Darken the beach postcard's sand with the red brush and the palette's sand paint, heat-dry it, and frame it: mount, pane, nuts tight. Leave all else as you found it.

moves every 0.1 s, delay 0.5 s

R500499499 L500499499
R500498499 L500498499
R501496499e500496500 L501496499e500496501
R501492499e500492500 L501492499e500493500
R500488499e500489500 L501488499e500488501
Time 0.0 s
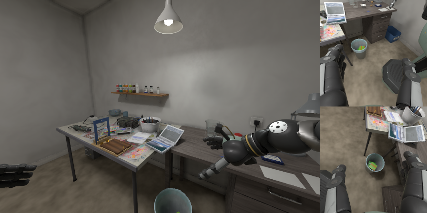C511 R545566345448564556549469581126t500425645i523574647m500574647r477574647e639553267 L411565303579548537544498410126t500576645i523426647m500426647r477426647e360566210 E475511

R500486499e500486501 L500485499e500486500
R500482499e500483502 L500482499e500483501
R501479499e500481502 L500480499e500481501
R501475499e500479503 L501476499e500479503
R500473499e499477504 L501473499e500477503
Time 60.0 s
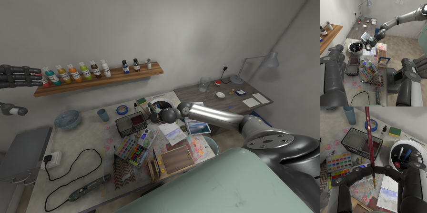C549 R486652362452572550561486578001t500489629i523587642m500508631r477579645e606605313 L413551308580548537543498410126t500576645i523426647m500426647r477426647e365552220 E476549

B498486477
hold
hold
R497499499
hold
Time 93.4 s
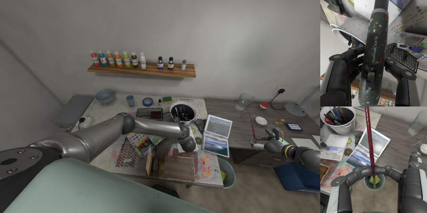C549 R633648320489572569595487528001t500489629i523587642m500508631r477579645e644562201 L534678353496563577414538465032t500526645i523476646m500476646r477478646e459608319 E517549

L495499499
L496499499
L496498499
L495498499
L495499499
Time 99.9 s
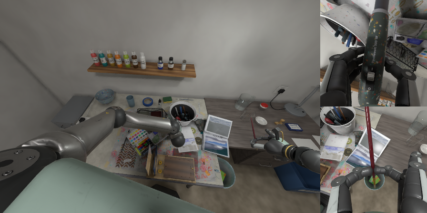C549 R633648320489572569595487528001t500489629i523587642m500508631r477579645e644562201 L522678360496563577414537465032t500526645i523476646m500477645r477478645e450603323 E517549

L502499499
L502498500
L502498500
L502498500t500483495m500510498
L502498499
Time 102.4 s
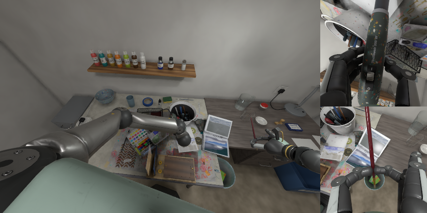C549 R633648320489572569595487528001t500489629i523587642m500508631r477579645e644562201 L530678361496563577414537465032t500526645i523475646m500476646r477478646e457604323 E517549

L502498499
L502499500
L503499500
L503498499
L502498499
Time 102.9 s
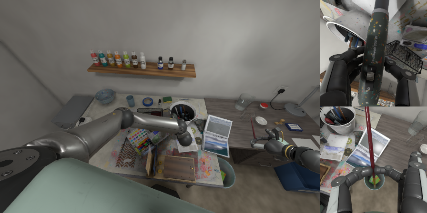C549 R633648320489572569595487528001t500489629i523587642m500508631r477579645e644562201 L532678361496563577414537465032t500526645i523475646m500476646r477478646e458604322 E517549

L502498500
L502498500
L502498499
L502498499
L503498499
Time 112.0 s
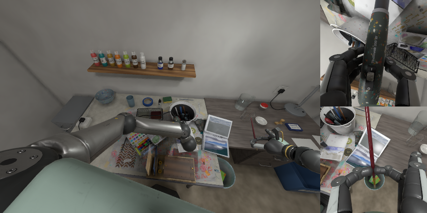C549 R633648320489572569595487528001t500489629i523587642m500508631r477579645e644562201 L535678354496564577414537465031t500526645i523475646m500476646r477478646e460608318 E517549

L495499499
L495498499
L495498499
L495498499
L495499498
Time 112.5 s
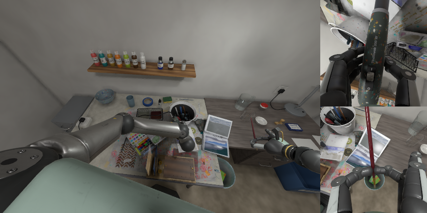C549 R633648320489572569595487528001t500489629i523587642m500508631r477579645e644562201 L533678354496564577414537465031t500526645i523475646m500476646r477478646e458608319 E517549

L495499498
L495498499
L495498500
L494498499
L495498499
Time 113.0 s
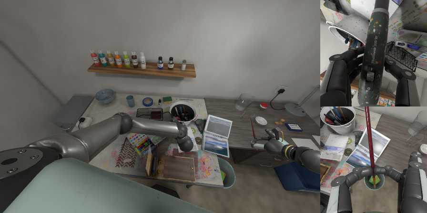C549 R633648320489572569595487528001t500489629i523587642m500508631r477579645e644562201 L531678354496564577414537465031t500526645i523475646m500476646r477478646e456609319 E517549

L495499499
L495499499
L495499498
L495498498
L495498499
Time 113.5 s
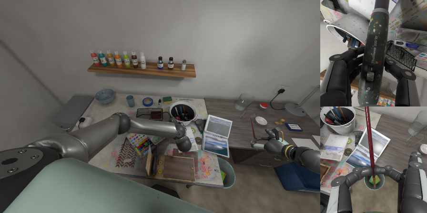C549 R633648320489572569595487528001t500489629i523587642m500508631r477579645e644562201 L529678354496564577414537465031t500526645i523475646m500476646r477478646e454609319 E517549

L495499499
L495499499
L495498499
L495498498
L495499498
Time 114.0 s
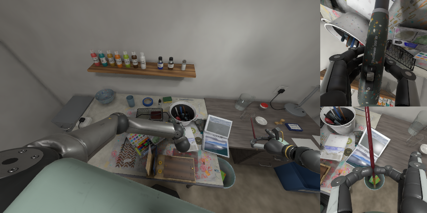C549 R633648320489572569595487528001t500489629i523587642m500508631r477579645e644562201 L526678353496563577414537465031t500526645i523475646m500476646r477478646e452609319 E517549

L495499499
L495499499
L495499499
L495499498
L495498498
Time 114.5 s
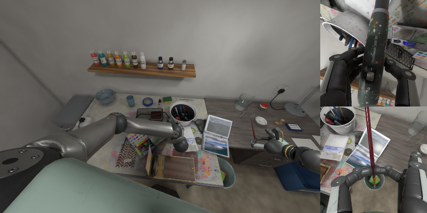C549 R633648320489572569595487528001t500489629i523587642m500508631r477579645e644562201 L525678353496563577414537465031t500526645i523475646m500476646r477478646e450609319 E517549

L495498499
Rt500506496m500487491 L495499499
L495499499
L496499499
L497498499
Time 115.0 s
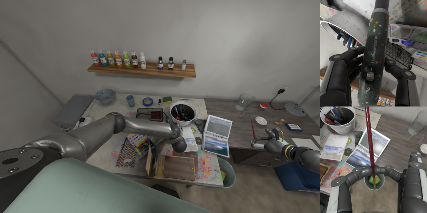C549 R633648320489572569595487528001t500489629i523587642m500508631r477579645e644562201 L522678353496563577414537465031t500526645i523475646m500476646r477478646e448609319 E517549

L498498499
hold
hold
L489497503496498496500
R497499500 L478494507492496492500
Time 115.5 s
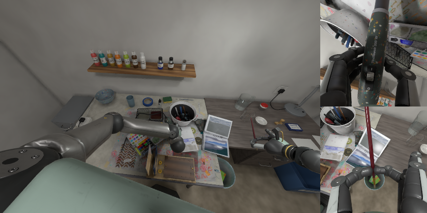C549 R633648320489572569595487528001t500489629i523587642m500508630r477579645e644562201 L521678353496563577414537465031t500526645i523475646m500476646r477478646e446609319 E517549

R486501504500499500500 L466492512489494488500e458490502
R473503508 L461490515487492486500
R462505513500498500500 L458489516486492485500
R455507516500497500500e496533516 L458490513486492486500
R452509517500497500500 L458489509487492486500
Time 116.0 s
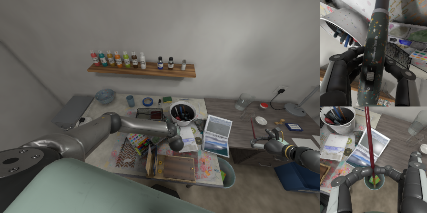C549 R633648320489572569595487528001t500489629i523587642m500508630r477579645e644563201 L516677354497568573417539460031t500526645i523475646m500476646r477478646e439608320 E517549

R452509518500497500500 L457489504487491487500e452480489
R452508517500497500500 L455490498487491488500e454477487
R451508517500496501500 L454489494488491488500e455476483
R452509517500497501500 L453490488489491489500t500488497m500508498r500503499e455475479
R453508517500497500500 L452490483489491491500e456472477
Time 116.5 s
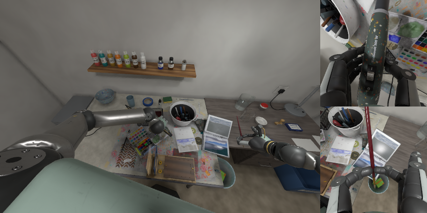C549 R614652327486572568594488532001t500489629i523587642m500508630r477579645e643577207 L496672361508583555437547438031t500526645i523475646m500477646r477478646e412601316 E517549

R453509517500497500500 L451490479489490491500e458467473
R454510517500497500500 L451490477489489491500
R454511516499497500500 L451490477489488492500
R454512516500497501500 L451489479488487492500
R455513517500497501500 L451489482486485491500
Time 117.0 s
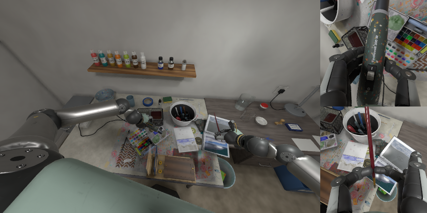C549 R588657337481572567592489538001t500489629i523587642m500508630r477579645e636596220 L471667356518591538459542419031t500526645i523476646m500477646r477479645e387587306 E517549

R455514517e474521529 L451489485485483490500
R455514517500498500500e473518528 L452489488485481491500
R455516516500497501500e471517526 L452489489484480491500
R457516516500497501500e469515525 L461490491486483492500
R457518516500498500500e468514524 L471492492490487494500t500489497i500510497r500502499
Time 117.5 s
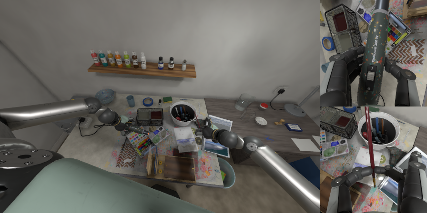C549 R562665347476573565589490544001t500489629i523587642m500508630r477579645e623611235 L445663344526594523486527405031t500526645i523476646m500477646r477479645e369565289 E517549

R457518516500498500500e467512524 L486495495495493497500
R458518516500498501500e466509524 L496498497498498500500
R457518516500498501500e465507524
R456519516500498501500e462505524 L501498499
R457519516500498500500e461503524
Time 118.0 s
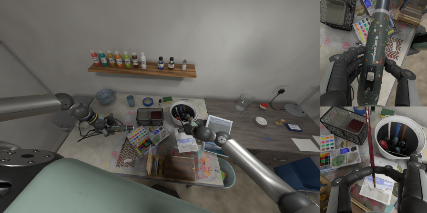C549 R538674356473573563587491548001t500489629i523587642m500508630r477579645e607620249 L423658339537593509520502402031t500526645i523476646m500477646r477478646e365548279 E517549

R458518515500497500500e460500523
R464514512e465499519
R474510510501499501500e472497515
R488505504e485498508
R497500500
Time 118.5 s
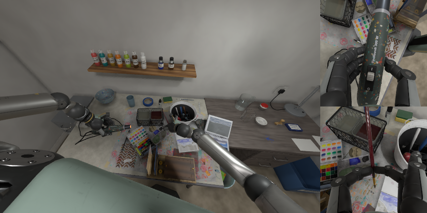C549 R516683365470573561586492551001t500489629i523587642m500508630r477579645e591623259 L422657338537593508522500402031t500526645i523476646m500477646r477478645e365548278 E517549

R501499498500500500500
hold
hold
hold
L501499499
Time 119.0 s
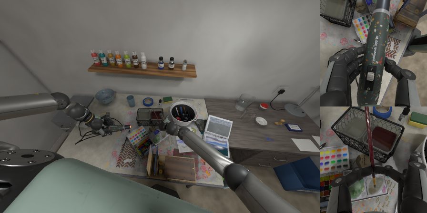C549 R502690370468573561584492553001t500489629i523587642m500508630r477579645e576623268 L422658338537593508522500402031t500526645i523476646m500477646r477478645e365548278 E517549

L502499499
R502498498
L501498498
hold
R500499499
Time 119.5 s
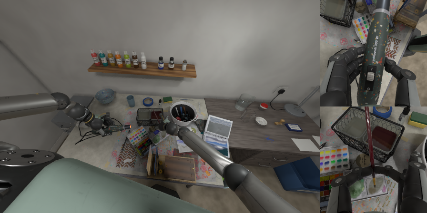C549 R502690370468573561584492554001t500489629i523587642m500508630r477579645e576623268 L422658338537593508522500402031t500526645i523476646m500477646r477478645e365548278 E517549

R500503499
R500509499
R501515499
R501520499
R501521498
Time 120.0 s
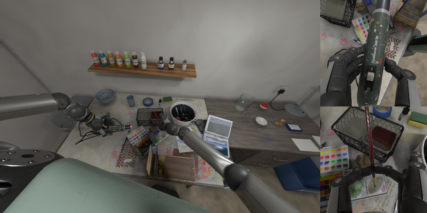C549 R502690370468573561584492554001t500489629i523587642m500508630r477579645e576623268 L422658338537593508522500402031t500526645i523476646m500477646r477478645e365548278 E517549

R500516498
R500511498
R499507498
R499503498
R500501497 Lm500507498r500504498
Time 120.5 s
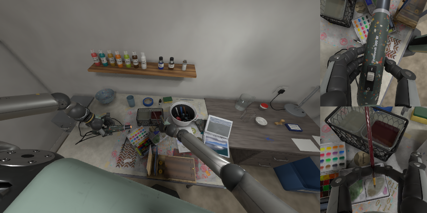C549 R502698370468573561584492554001t500489629i523587642m500508630r477579645e573623268 L422658338537593508522500402031t500526645i523476646m500477646r477478645e365548278 E517549

R502500496
R504500497
R505499499
R504499501 Lt500488496m500508498
R503499503
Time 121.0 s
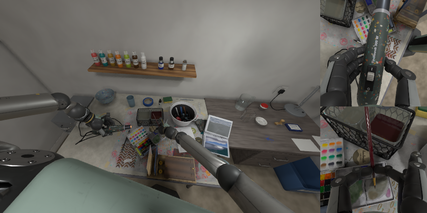C549 R501703370468573561584492554001t500489629i523587642m500508630r477579645e570624268 L423658338537593508522500402031t500526645i523476646m500477646r477478645e365548278 E517549

R500499504 Lt500487496
R498499503
R497499501 Li500511497r500504499
R497499498
R497499496
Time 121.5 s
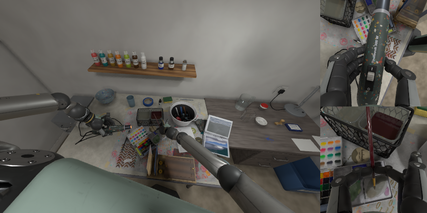C549 R503703370468573561584492554001t500489629i523587642m500508630r477579645e570624268 L423658338537593508522500402031t500525645i523476646m500477646r477479645e365548278 E517549

R498499495
R500499494
R503499495e504499501
R505500496
R506500499
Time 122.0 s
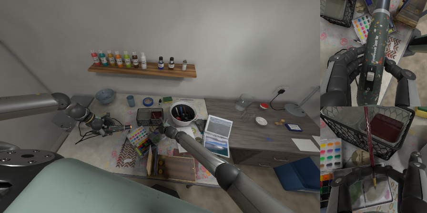C549 R501703371468573561584492554001t500489629i523587642m500508630r477579645e569624268 L423658338537593508522500402031t500525645i523476646m500477646r477478645e365548278 E517549

R504500501
R503499503
R500499503
R498499502
R497499501
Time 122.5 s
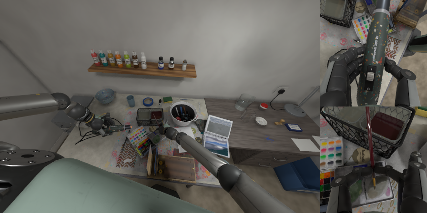C549 R502703369468573561584492554001t500489629i523587642m500508630r477579645e570624268 L423658338537593508522500402031t500525645i523476646m500477646r477478645e365548278 E517549

R497499500
R497499499
R498499498
hold
hold
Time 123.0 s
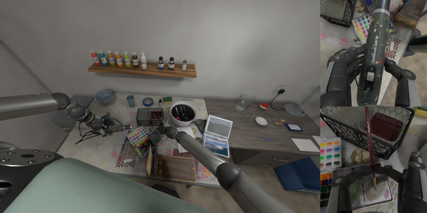C549 R502703371468573561584492554001t500489629i523587642m500508630r477579645e569623269 L423658338537593508522500402031t500525645i523476646m500477646r477478645e365548278 E517549

hold
R501491498
R502483497
R506478495500499500500
R510477490500498500500
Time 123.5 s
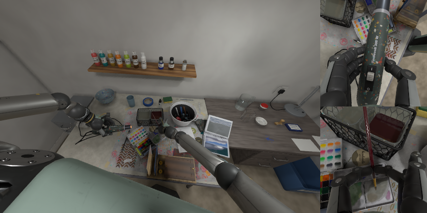C549 R501704371468573561584492554001t500489629i523587642m500508630r477579645e568623269 L423658338537593508522500402031t500525645i523476646m500477646r477478645e365548278 E517549

R518482482500496501500e531500490
R527491473499493501500
R532497470499491501500
R532501469499490501500
R531506469498490501500e533495483
